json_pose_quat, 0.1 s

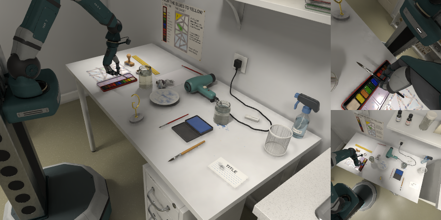R 440 220 74, 32 9 -94, -86 -39 -33, 3, tips 15 36 124, 24 53 125, 7 54 125. Base. Camera 255 -1044 717, 28 76 -58, 94 -34 1
{"arm": {"position": [0.440, 0.220, 0.074], "rotation": [0.128, -0.827, 0.536, -0.113], "gripper": 0.003, "thumb": [0.015, 0.036, 0.124], "index": [0.024, 0.053, 0.125], "middle": [0.007, 0.054, 0.125]}, "base": [0.000, 0.000, 0.000]}

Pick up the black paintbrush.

{"arm": {"position": [0.440, 0.221, 0.090], "rotation": [0.126, -0.827, 0.536, -0.113], "gripper": 0.000, "thumb": [0.017, 0.050, 0.120], "index": [0.022, 0.047, 0.123], "middle": [0.006, 0.049, 0.122]}}
